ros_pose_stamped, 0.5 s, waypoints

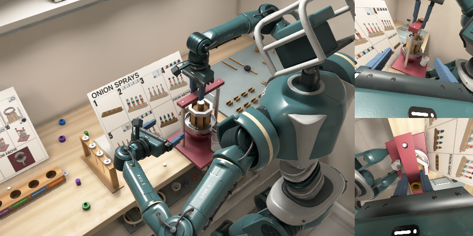R 367 110 239, 3 -1 -100, 100 2 3, 30. L 327 282 203, 25 -95 -21, -97 -25 0, 109. Base. Camera -398 806 1057, 58 -46 -67, -64 -77 -3
right_pose: {position: {x: 0.3668, y: 0.1098, z: 0.2392}, orientation: {x: 0.700, y: 0.714, z: 0.008, w: 0.012}}
right_gripper: {position: 0.0297}
left_pose: {position: {x: 0.3274, y: 0.2823, z: 0.2028}, orientation: {x: 0.614, y: -0.475, z: 0.498, w: 0.386}}
left_gripper: {position: 0.1085}
base: {forward: 0.0000, left: 0.0000, turn_left: 0.000}

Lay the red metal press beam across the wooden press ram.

right_pose: {position: {x: 0.3661, y: 0.1101, z: 0.2288}, orientation: {x: 0.699, y: 0.715, z: 0.007, w: 0.014}}
right_gripper: {position: 0.0005}
left_pose: {position: {x: 0.3271, y: 0.2825, z: 0.2030}, orientation: {x: 0.614, y: -0.475, z: 0.498, w: 0.386}}
base: {forward: 0.0000, left: -0.0001, turn_left: 0.000}
